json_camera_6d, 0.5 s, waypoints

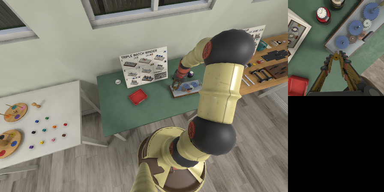R 271 -82 938, 0 47 88, 85 46 -25, 23. Base. Camera 886, 0 -47 -88
{"arm": {"position": [0.271, -0.082, 0.938], "rotation": [0.523, -0.751, 0.402, 0.852, 0.462, -0.245], "gripper": 0.023}, "base": [0.000, 0.000, 0.000]}

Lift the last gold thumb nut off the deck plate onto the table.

{"arm": {"position": [0.226, -0.071, 0.928], "rotation": [0.890, -0.400, 0.220, 0.457, 0.786, -0.418], "gripper": 0.018}, "base": [0.000, 0.000, 0.000]}
